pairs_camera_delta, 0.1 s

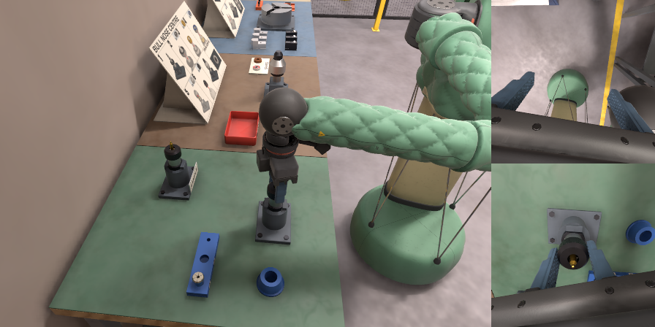R 70 58 741, 1 73 69, 19 67 -71, 41. L 683 8 563, 1 73 69, -94 -23 26, 110. Camera 677, -1 -73 -69

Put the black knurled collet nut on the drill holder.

R: position x=+0 y=+2 z=+1 rotation rx=+0.2 ry=+13.1 rz=+12.4 grip=-10 | L: position x=+0 y=+0 z=+0 rotation rx=-0.1 ry=+0.0 rz=+0.0
